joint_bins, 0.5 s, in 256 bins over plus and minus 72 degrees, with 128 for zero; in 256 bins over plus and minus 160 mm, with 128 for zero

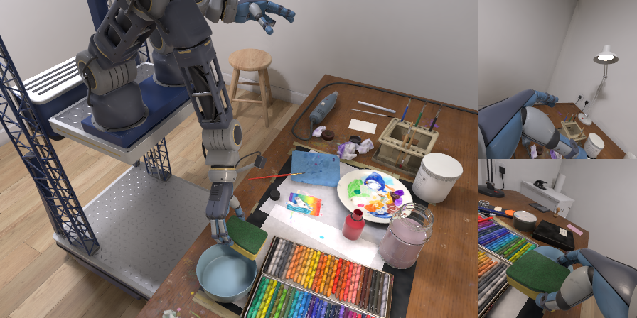R joints 12 42 7 124 70 -40 15, 667 -283 92, 41 0 -91, 0 -100 0, 51, tips 13 8 104, 20 71 105, 5 72 105, -9 35 51. L joints -17 -9 14 146 83 -61 32, 583 100 419, 93 -9 -34, -11 -99 -4, 81, tips 13 11 103, 20 -89 104, 5 -89 105, -9 -34 55. Torso joints 525. Camera 914 -693 734, -37 65 -67, 87 49 -1

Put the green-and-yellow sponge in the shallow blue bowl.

139 135 124 123 109 133 134 117 128 128 128 128 128 128 128 128 128 128 128 128 128 128 128 128 128 128 128 255 128 128 128 128 128 128 128 128 128 128 128 128 128
